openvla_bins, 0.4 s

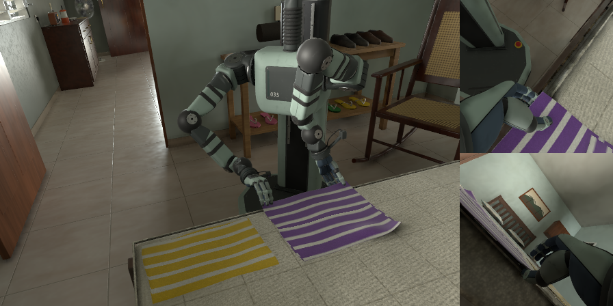R 120 159 1014, 29 88 -39, 12 -44 -89, 28, tips 13 18 104, 18 58 105, 3 60 105, -11 58 102. L 376 105 1081, 48 81 -35, -13 -33 -93, 28, tips 13 -17 105, 18 -58 105, 4 -58 106, -10 -58 102. Camera 636, -7 -88 -47

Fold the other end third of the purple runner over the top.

127 124 126 128 128 128 54 128 131 128 128 124 128 128 123 128 128 124 128 129 124 127 127 128 128 39 128 122 128 128 132 128 128 132 128 128 132 128
